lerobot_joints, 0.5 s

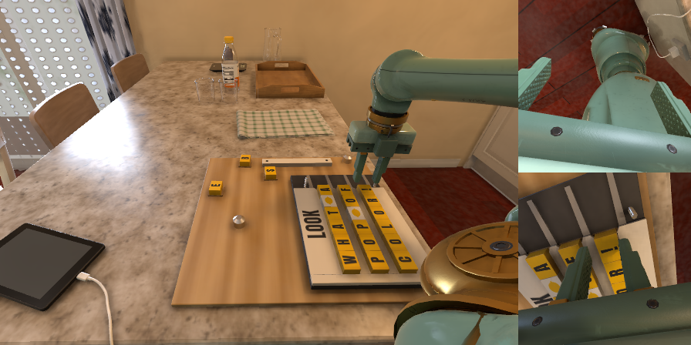R joints 60 115 -54 115 134 -98 -97, 301 -541 72, 1 0 -100, -75 -66 -1, 31. L joints 148 45 -86 113 -96 140 -156, 320 189 315, 0 0 -100, 0 -100 0, 110. Torso joints 273. Base. Head -45 36. Camera 154 -62 403, 57 -57 -59, -71 -71 0
{"right_j1.pos": 60.0, "right_j2.pos": 114.5, "right_j3.pos": -54.3, "right_j4.pos": 114.7, "right_j5.pos": 133.5, "right_j6.pos": -97.9, "right_j7.pos": -97.2, "right_grip.pos": 28, "left_j1.pos": 148.1, "left_j2.pos": 45.5, "left_j3.pos": -86.0, "left_j4.pos": 113.2, "left_j5.pos": -95.8, "left_j6.pos": 139.9, "left_j7.pos": -156.5, "left_grip.pos": 100, "t1.pos": 272.6, "forward.pos": 0.0, "left.pos": 0.0, "turn_left.pos": 0.0, "pan.pos": -45.0, "tilt.pos": 36.0}

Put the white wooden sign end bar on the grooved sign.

{"right_j1.pos": 43.0, "right_j2.pos": 96.3, "right_j3.pos": -28.8, "right_j4.pos": 94.0, "right_j5.pos": 134.0, "right_j6.pos": -114.3, "right_j7.pos": -42.4, "right_grip.pos": 28, "left_j1.pos": 148.0, "left_j2.pos": 45.4, "left_j3.pos": -86.1, "left_j4.pos": 113.2, "left_j5.pos": -95.9, "left_j6.pos": 139.8, "left_j7.pos": -156.4, "left_grip.pos": 100, "t1.pos": 273.0, "forward.pos": 0.2, "left.pos": -0.1, "turn_left.pos": 0.0, "pan.pos": -44.9, "tilt.pos": 36.0}
